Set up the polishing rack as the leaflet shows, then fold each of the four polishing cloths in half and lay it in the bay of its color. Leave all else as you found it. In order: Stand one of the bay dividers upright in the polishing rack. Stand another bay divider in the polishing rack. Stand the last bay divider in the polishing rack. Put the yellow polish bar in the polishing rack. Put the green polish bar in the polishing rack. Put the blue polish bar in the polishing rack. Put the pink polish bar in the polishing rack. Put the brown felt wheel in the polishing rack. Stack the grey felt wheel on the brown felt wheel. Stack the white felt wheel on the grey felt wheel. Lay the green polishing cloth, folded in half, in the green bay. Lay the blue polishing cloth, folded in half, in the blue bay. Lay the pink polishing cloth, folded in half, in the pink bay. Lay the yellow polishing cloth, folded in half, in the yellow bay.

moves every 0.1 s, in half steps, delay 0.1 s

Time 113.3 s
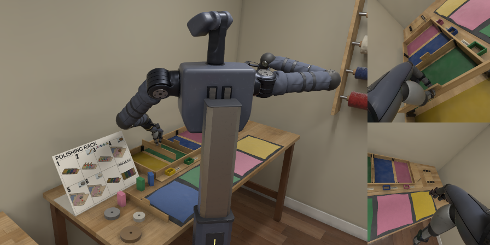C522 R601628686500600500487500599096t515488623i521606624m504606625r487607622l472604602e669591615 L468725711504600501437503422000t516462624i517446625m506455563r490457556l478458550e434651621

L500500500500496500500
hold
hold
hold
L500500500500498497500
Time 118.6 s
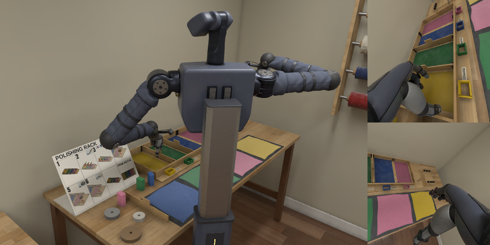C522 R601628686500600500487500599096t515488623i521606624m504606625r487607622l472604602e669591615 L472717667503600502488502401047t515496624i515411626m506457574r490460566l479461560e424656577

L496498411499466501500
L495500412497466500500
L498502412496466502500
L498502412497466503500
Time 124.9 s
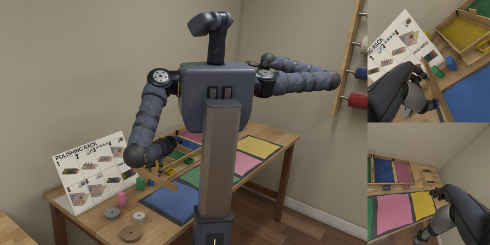C522 R601628686500600500487500599096t515488623i521606624m504606625r487607622l472604602e669591615 L472713612500600500577500436029t515483624i515423625m506455563r490458556l478458551e463650523

L516496581
L517496583e524562575
L518498585e505558588
L518498585e494550594
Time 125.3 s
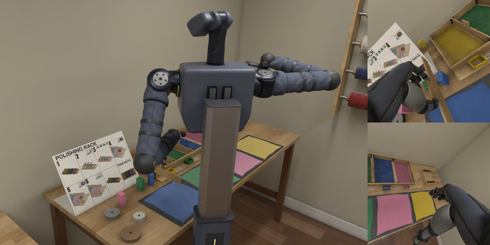C522 R601628686500600500487500599096t515488623i521606624m504606625r487607622l472604602e669591615 L475712631500600500577500436029t515483624i515423625m506455563r490458556l478458551e467664540

L515498583e488542597
L514500580e488534594
L514500574e488526588
L513500560e486516576
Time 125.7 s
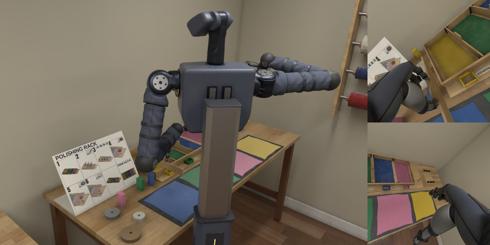C522 R600628686500600500487500599096t515488623i521606624m504606625r487607622l472604602e669591615 L478712647500600500577500436029t515483624i515423625m506455563r490458556l478458551e465671556

L508500545e493510553
L504500522
hold
hold
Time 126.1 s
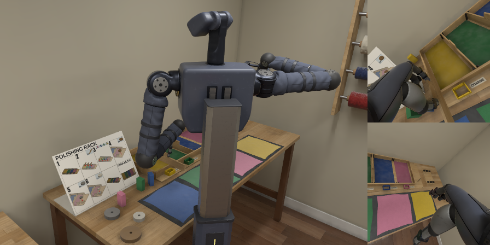C522 R601628686500600500487500599096t515488623i521606624m504606625r487607622l472604602e669591615 L480713657500600500577500436029t515483624i515423625m506455563r490458556l478458551e464673568

hold
hold
B496500500
B484500500
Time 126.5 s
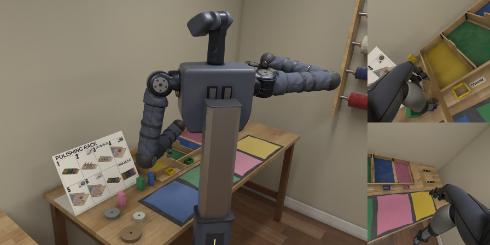C522 R601628686500600500487500599096t515488623i521606624m504606625r487607622l472604602e669591615 L480712657500600500577500436029t515483624i515423625m506455563r490458556l478458551e464673568

L500498497 B468500500
B457500500
B455500500
B460500500
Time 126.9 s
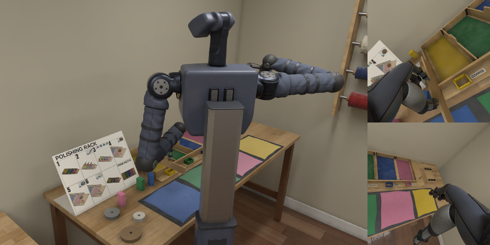C522 R602629676500600499487501599096t515488623i521606624m504606625r487607622l472604602e671591603 L482713646500600500577500436029t515483624i515423625m506455563r490458556l478458551e466673556

B473500500
B489500500
B499500494
L498504514497500500500 B501500483
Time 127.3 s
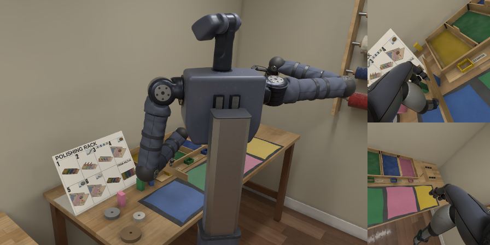C522 R604627660500600501487499599096t515488623i521606624m504606625r487607622l472604602e673591590 L484712632500600501577501436029t515483624i515423625m506455563r490458556l478458551e467673544

B501500471
R505496486 L505496491 B500500461
Lt500485497r500499500 B500500452
L503498497500502500500 B500500444
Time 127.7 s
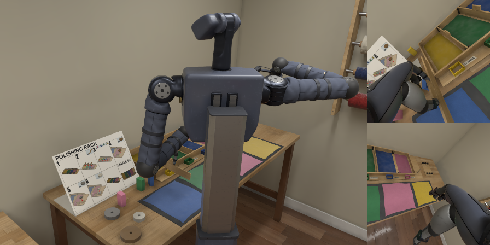C522 R613628657500600500494500600096t515488623i521606624m504606625r487607622l472604602e676591580 L491713638500600500572500430029t515483624i515423625m506455563r490458556l478458551e468673550

R500502506 B500500437
B500500431
R500500500 B500500427
B500500424
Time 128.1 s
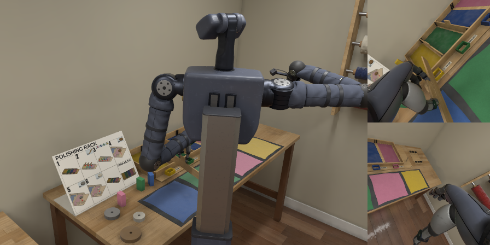C522 R632628641500600500514500599096t515488623i521606624m504606625r487607622l472604602e679591553 L509713645500600500556500417029t514483624i515423625m506455563r490457556l478458551e469673564

B500500423
B500500423
B500500425
B500500428
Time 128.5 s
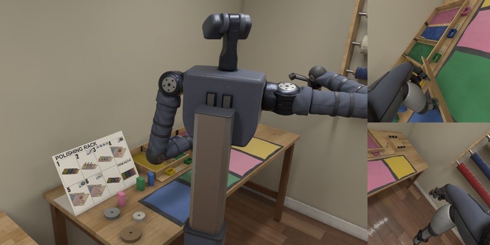C522 R652628615500600500537500593096t515488623i521606624m504606625r487607622l472604602e677591520 L533712649500600500535500406029t514483624i515423625m506455563r490457556l478458551e475673580

B500500433
B500500440
B500500447
B500500456
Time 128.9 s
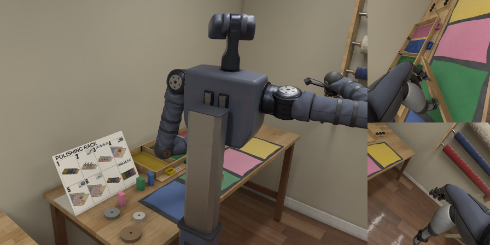C522 R663628590500600500555500583096t515488623i521606624m504606625r487607622l472604602e668591491 L554712648500600500515500401029t514483624i515423625m506455563r490457556l478458551e483673592

B500500466
R499500504 B500500476
L497500503 B500500487
R499500504 L496500502 B502500496
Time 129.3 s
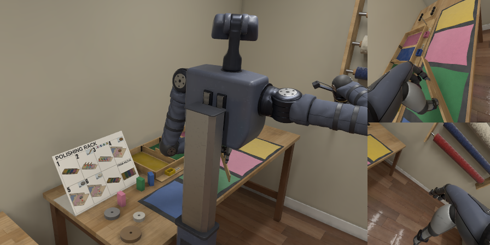C522 R668628576500600500564500576096t515488623i521606624m504606625r487607622l472604602e660591477 L566712645500600500503500400029t514483624i515423626m506455563r490457556l478458551e489673598

B509500500
R500500503 B520500501
B530500500
B540500500
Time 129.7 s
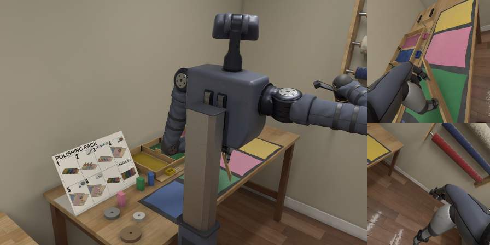C522 R670627579500600500565499576096t515488623i521606624m504606625r487607622l472604602e666591483 L568712649500600500503500400029t514483624i515423625m506455563r490457556l478458551e493673604

B548500500
L504502504 B555500499
B560500499
B563500499
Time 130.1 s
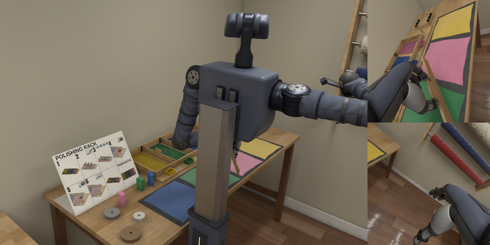C522 R684628595500600500565500576096t515488623i521606624m504606625r487607622l472604602e677591496 L581712664500600500503500400029t514483624i515423625m506455563r490457556l478458551e504673617

B565500499
B565500499
B563500500
B558500500
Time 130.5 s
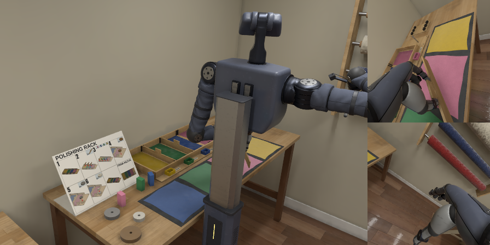C522 R702628616500600500565500576096t515488623i521606624m504606625r487607622l472604602e695591517 L600713686500600500503500400029t514483624i515423626m506455563r490457556l478458551e523673639

B552500499
B545500499
B537500500
B527500500
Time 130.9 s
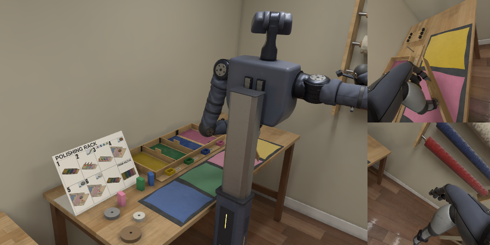C522 R719628636500600500565500576096t515488623i521606624m504606625r487607622l472604602e713591538 L617713706499600500503500400029t514483624i515423625m506455563r490457556l478458551e541673660

B516500500
B507500501
B503500507
B504500518
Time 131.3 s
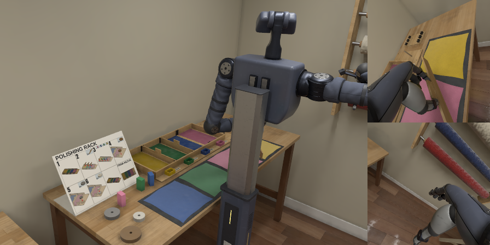C522 R723628641500600500565500576096t515488623i521606624m504606625r487607622l472604602e716591543 L621713711499600500503500400029t514483624i515423625m506455563r490457556l478458551e544673664

B507500530
L500502506500498500500 B511500541
R503502511 B514501550
B517501559
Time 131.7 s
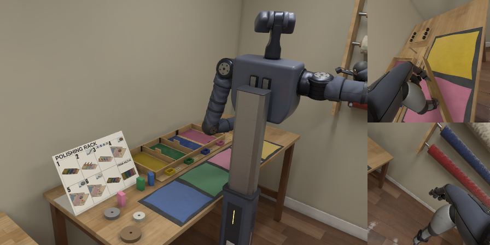C522 R722628653500600500558500581096t515488623i521606624m504606625r487607622l472604602e723591554 L614712714500600500511500401029t514483624i515423626m506455563r490457556l478458551e542673662

B519501565
R497498500 B520501570
L497500500 B520501574
R497500503 B521502576
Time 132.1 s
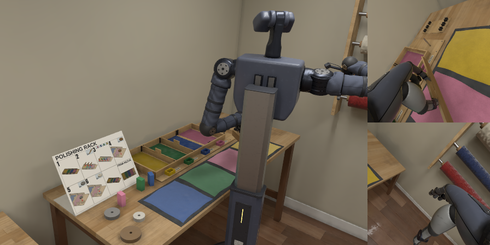C522 R715628689500600500539500592096t515488623i521606624m504606625r487607622l472604602e739591598 L596712724500600500534500406029t514483624i515423625m506455563r490457556l478458551e536673655

B522502576
B521502573
Lt502486498 B520501569
B518501564
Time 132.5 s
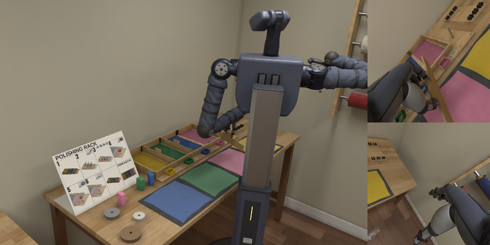C522 R699628724500600500516500599096t515488623i521606624m504606625r487607622l472604602e744591640 L575713730500600500555500416029t514483624i515423625m506455563r490457556l478458551e533673649

R500498494 B516501558
B514501550
B512501539
R501500499 B508501528
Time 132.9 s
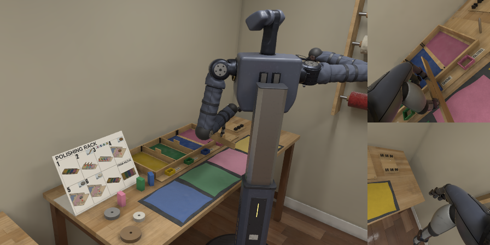C522 R682628745500600500499500600096t515488623i521606624m504606625r487607622l472604602e741591668 L559713731500600500568500427029t515483624i515423625m506455563r490457556l478458551e532673644

R503500497 L503498500 B505500517
R504498493
hold
hold
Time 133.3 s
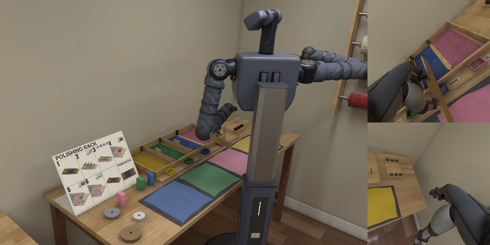C522 R678628750500600500495500600096t515488623i521606624m504606625r487607622l472604602e740591673 L555713731500600500571500430029t515483624i515423625m506455563r490457556l478458551e532673644

R500500500
hold
hold
hold
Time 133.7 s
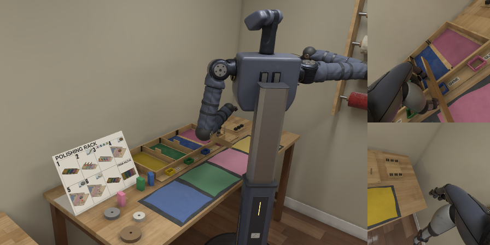C522 R678628750500600500495500600096t515488623i521606624m504606625r487607622l472604602e740591673 L556712731500600500571500430029t515483624i515423625m506455563r490457556l478458551e532673644

hold
L499500501
L494500513
L483500528500498500500
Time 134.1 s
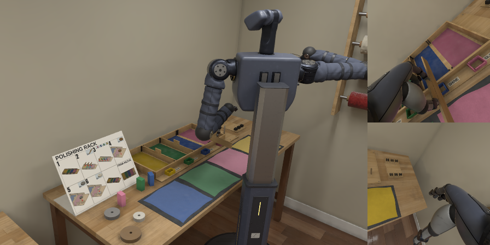C522 R678628750500600500495500600096t515488623i521606624m504606625r487607622l472604602e740591673 L556712731500600500571500430029t515483624i515423625m506455563r490457556l478458551e532673644

L473500548
L465502563500498500500
L460502566500496500500
L457502566t500486498
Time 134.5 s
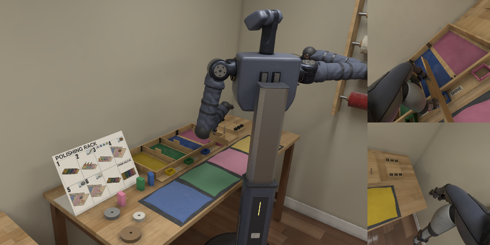C522 R678628750500600500495500600096t515488623i521606624m504606625r487607622l472604602e740591673 L549713742500600500572500431029t515483624i515423625m506455563r490457556l478458551e531674654

L458502565501498499500e484496550
L459504560503496500500e484494550
L459506560501496501500
L462506563500498500500
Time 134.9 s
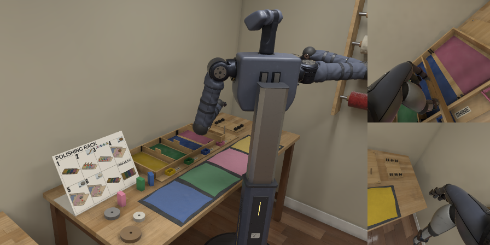C522 R678628750500600500495500600096t515488623i521606624m504606625r487607622l472604602e740591673 L541714755500600500574500433029t515483624i515424626m506455563r490457556l478458551e529673663

L461508562500496500500
L461516559
L459524558501498501500
L460530553503498500500
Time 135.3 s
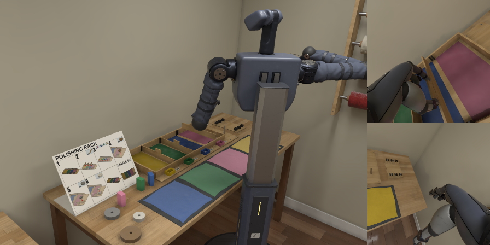C522 R678628750500600500495500600096t515488623i521606624m504606625r487607622l472604602e740591673 L532716769500600499576500435029t514483624i515424626m506455563r490457556l478458551e528671674

L470530540501498499500
L480526525500498500500
L492514512501498501500
hold
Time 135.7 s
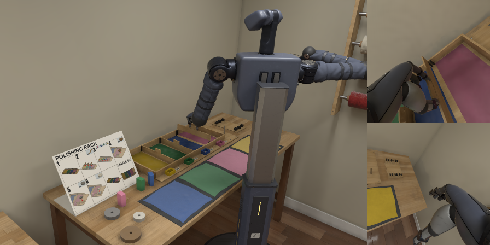C522 R678628750500600500495500600096t515488623i521606624m504606625r487607622l472604602e740591673 L525723778500600500577500436029t514483624i515424626m506455563r490457556l478458551e529669683

hold
hold
L499500499
L496506502
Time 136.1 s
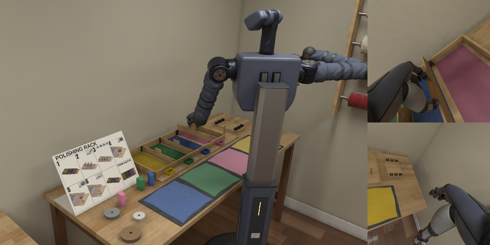C522 R678628750500600500495500600096t515488623i521606624m504606625r487607622l472604602e740591673 L525723778500600500577501436029t514483624i515424626m506455563r490457556l478458551e529669682

L496510504
L499510504
L500510503
L499510501
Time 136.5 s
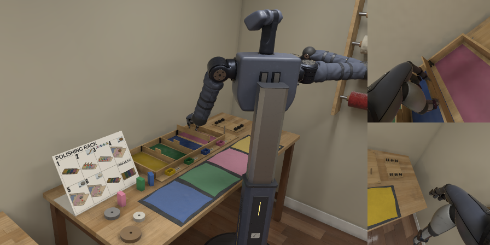C522 R678628750500600500495500600096t515488623i521606624m504606625r487607622l472604602e741591673 L524725779500600500577500436029t514483624i515424626m506455563r490457556l478458551e529669683

L499510501
L499510501
L499510501
L499510501
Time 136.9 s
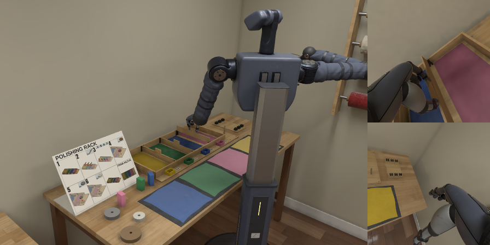C522 R678628750500600500495500600096t515488623i521606624m504606625r487607622l472604602e741591673 L524728779500600500577501436029t514484624i515424625m506455563r490457556l478458551e529669684

L497512500
L499498501i502512498
L497494500
Lt501482497
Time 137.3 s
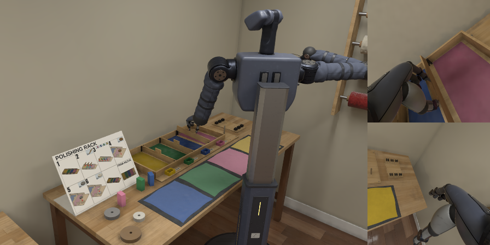C522 R678628750500600500495500600096t515488623i521606624m504606625r487607622l472604602e740591673 L525728779499600501577501436030t514485625i515425625m506455563r490457556l478458551e530669684

hold
Lt501484497
hold
L499500501
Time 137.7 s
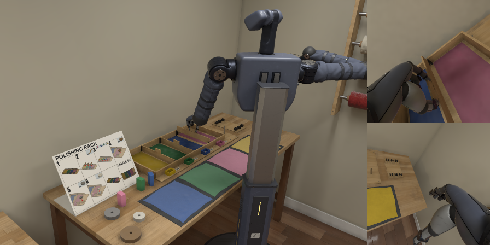C522 R678628750500600500495500600096t515488623i521606624m504606625r487607622l472604602e740591673 L524728779500600500577501436029t515484624i515424625m506455563r490457556l478458551e530669684

L499502499
L500502497
L500506497
L501508501
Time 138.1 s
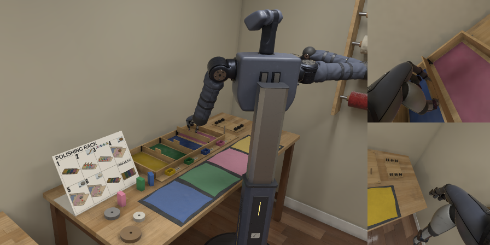C522 R678628750500600500495500600096t515488623i521606624m504606625r487607622l472604602e740591673 L524729779500600500577501436029t515483624i515424625m506455563r490457556l478458551e529669683

L501510501
L501510501e490496505
L500512500e486494506
L497512500e489494506
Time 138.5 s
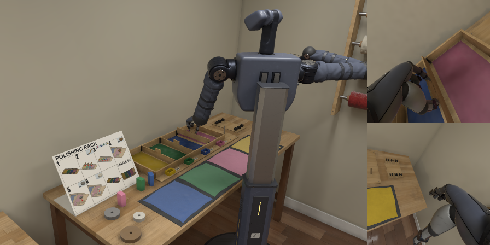C522 R678628750500600500495500600096t515488623i521606624m504606625r487607622l472604602e740591673 L524731779499600500577501436029t515483624i515424625m506455563r490457556l478458551e528668684

L500512500e496498504
L500510500
L500510500
L503510500
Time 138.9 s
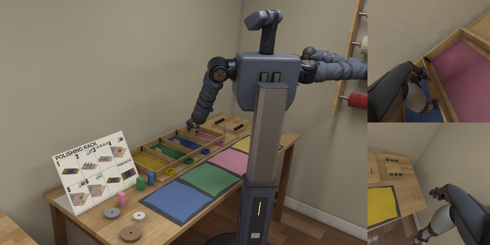C522 R678628750500600500495500600096t515488623i521606624m504606625r487607622l472604602e740591673 L524734779500600500577501436029t515483624i515424625m506455563r490457556l478458551e528668685

L501512499
L500510500
L500506500
L501504499
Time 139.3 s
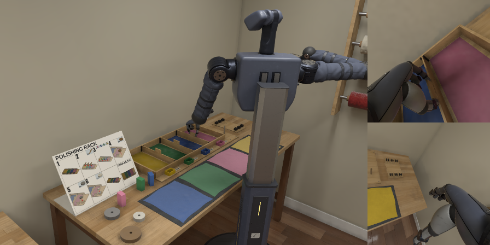C522 R678628750500600500495500600096t515488623i521606624m504606625r487607622l472604602e741591673 L524736779500600500577501436029t515483624i515424625m506455563r490457556l478458551e529668685

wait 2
L499504499t501489499i501511499
Lt500496500i500504500
Lt500501500i500499500
Lt500502500i500498500
Lt500503500i500497500
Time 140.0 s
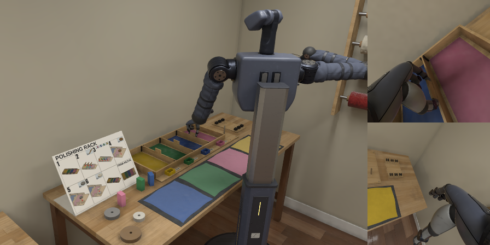C522 R678628750500600500495500600096t515488623i521606624m504606625r487607622l472604602e741591673 L524736779500600501577501436031t515484624i515422626m506455563r490457556l478458551e529668685

Lt500504500i500496500
Lt500509500i500491500m500501505r500502503l501502502
Lt500507500i500493500m500502507r500503504l501503503
Lm500501508r500502506l500502505
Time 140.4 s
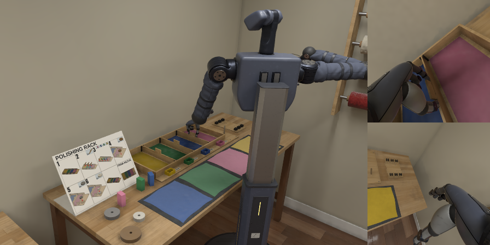C522 R678628750500600500495500600096t515488623i521606624m504606625r487607622l472604602e740591673 L524737779500600500577501436040t514491624i515415626m506456565r490458558l479459552e529668685

Lm500500506
Lm500500505r500500503l500500502
L500500500r500500502l500500502
Lr500500502
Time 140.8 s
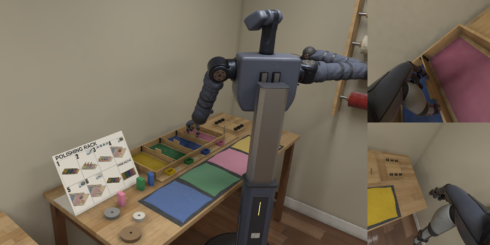C522 R678628750500600500495500600096t515488623i521606624m504606625r487607622l472604602e740591673 L524737779500600500577501436044t515494624i515413626m506456572r490460562l478461556e529668685

Lr500500502l500500502
Lr500500502l500500502
L500496500r500500502
L497478497
L490456493500498500500
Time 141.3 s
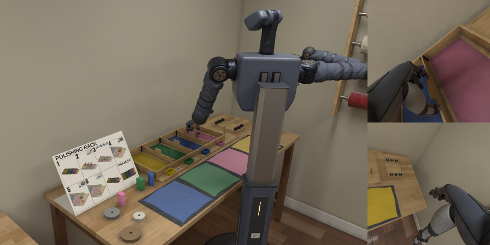C522 R678628750500600500495500600096t515488623i521606624m504606625r487607622l472604602e740591673 L524736779500600500577500436044t515494624i515413626m506457574r490460566l478461559e529668685

L476436481503492500500
L461428468504486501500
L447438458507476501500
L435454450510470501500e468502455
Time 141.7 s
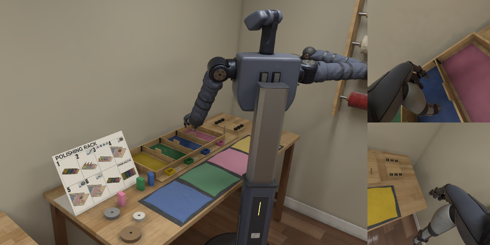C522 R678628750500600500495500600096t515488623i521606624m504606625r487607622l472604602e740591673 L516720773499600504584503445044t515494624i515413626m506457574r490460566l478461559e523669677

L430466446510468501500
L429472444509468502500
L429480442509468502500
L429484442509468502500
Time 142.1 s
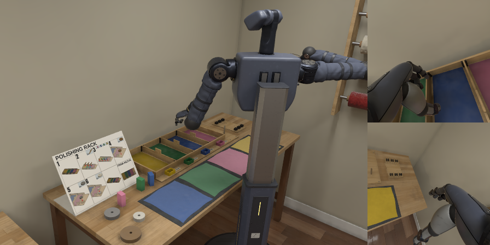C522 R678628750500600500495500600096t515488623i521606624m504606625r487607622l472604602e741591673 L501714760496599511594507467044t515494624i515413626m506457574r490460566l478461559e517669666

L429488442509468502500
L427492443509468502500
L426494442509468502500e484494458
L427492440511468502500
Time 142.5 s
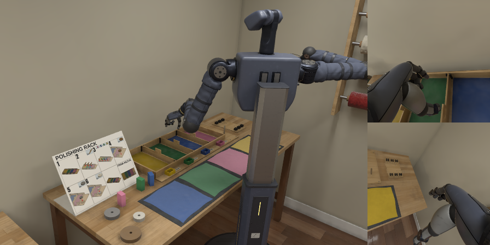C522 R678628750500600500495500600096t515488623i521606624m504606625r487607622l472604602e740591673 L486712749492598516599510489044t515494624i515413626m506457574r490460566l478461559e515669658

L426494442511468502500
L425500443509468502500
L422502446509468502500
L422504449509470502500e489494479
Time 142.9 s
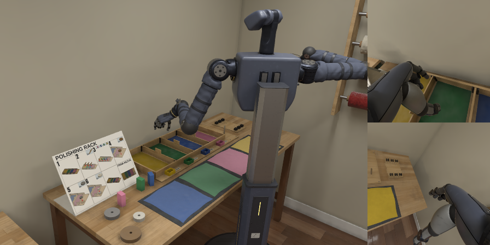C522 R678628750500600500495500600096t515488623i521606624m504606625r487607622l472604602e740591673 L469711736486597522598511514044t515494624i515413626m506457574r490460566l478461559e513668650

L422506449509470502500e488494484
L421506448509468502500e492496488
L425508443509468502500e497496489
L427510443510468504500e497496489
